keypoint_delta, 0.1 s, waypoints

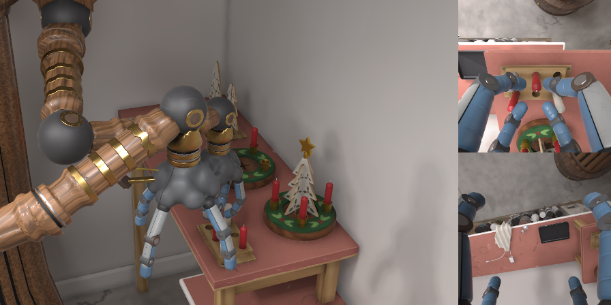R -61 804 1024, 0 100 0, 57 0 82, 195, tips 0 -110 179, 109 0 179, 0 109 179, -109 0 179. L 0 1021 1431, 0 100 0, -92 0 39, 44, tips 0 32 179, 32 0 179, 0 -31 179, -32 1 179. Base. Camera 1147, 2 51 86, 100 -3 0

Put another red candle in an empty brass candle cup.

R500500500500500500500500500 L500500501500500502500500502t500500500i500500500m500500500r500500500 B500500500
